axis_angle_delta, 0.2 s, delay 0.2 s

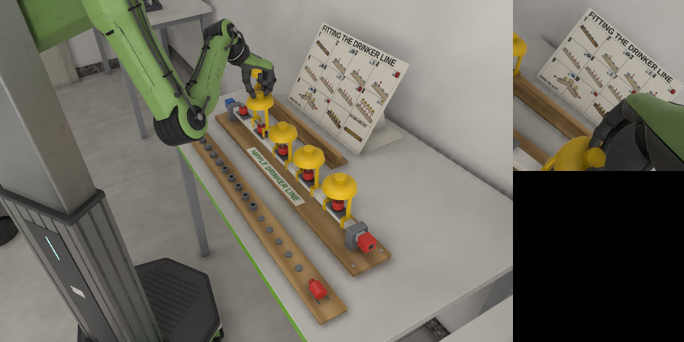R 416 -302 214, -2 -2 -100, 86 -51 0, 20, tips 14 28 124, 23 63 125, 6 64 125, -10 43 56. Base. Camera -511 -819 786, 67 39 -63, 46 -89 -7

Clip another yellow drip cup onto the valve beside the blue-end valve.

position: -0.1 0.0 -0.4; rotation: 0.69 -0.48 -0.54 0.9; gripper: 0.5; thumb: 0.1 1.4 -0.4; index: -0.1 -0.8 -0.3; middle: 0.1 -0.6 -0.2; ring: 0.0 0.0 0.0
base: 0.0 0.0 0.0
